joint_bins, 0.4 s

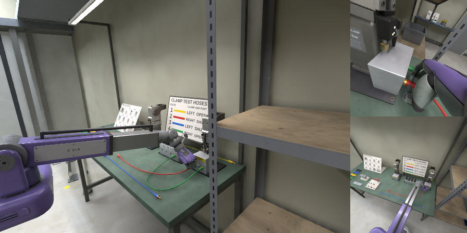R joints 0 81 222 -37 -67 107, 826 -94 35, 33 6 -94, 2 -100 -5, 0, tips 14 36 105, 19 58 103, 7 33 70, -8 29 63, -17 31 56. Torso joints 683. Base. Camera 223 -861 586, 53 82 -24, 83 -55 -6

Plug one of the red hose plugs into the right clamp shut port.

126 129 141 125 117 143 0 128 128 128 128 128 128 128 128 128 128 128 128 128 128 128 128 128 128 128
